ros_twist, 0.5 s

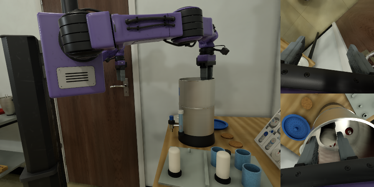R 630 -91 307, 1 0 -100, -93 -37 -1, 43. L 327 385 312, 0 0 -100, 0 100 0, 94. Base. Camera 47 -699 398, 35 92 -17, 93 -37 -6

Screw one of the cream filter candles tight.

right_twist: {linear: {x: 0.001, y: 0.000, z: 0.000}, angular: {x: 0.00, y: 0.00, z: 0.00}}
right_gripper: {position: 0.043}
left_twist: {linear: {x: 0.000, y: 0.000, z: 0.000}, angular: {x: 0.00, y: 0.00, z: 0.00}}
left_gripper: {position: 0.094}
cmd_vel: {linear: {x: 0.000, y: 0.000}, angular: {z: 0.000}}
